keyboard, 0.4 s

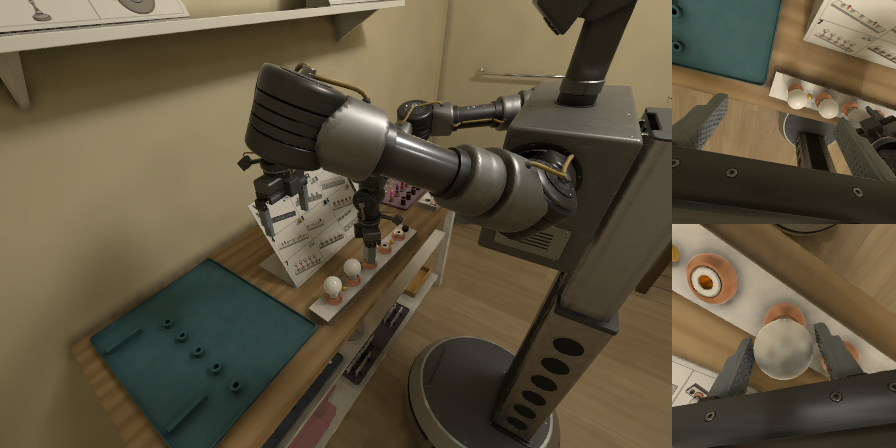R 61 647 723, 0 100 0, 11 0 -99, 62. L -143 399 586, 0 100 0, 58 0 82, 110. Base. Camera 722, -4 59 81, 100 7 0

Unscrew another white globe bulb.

R> d1 r1 x7
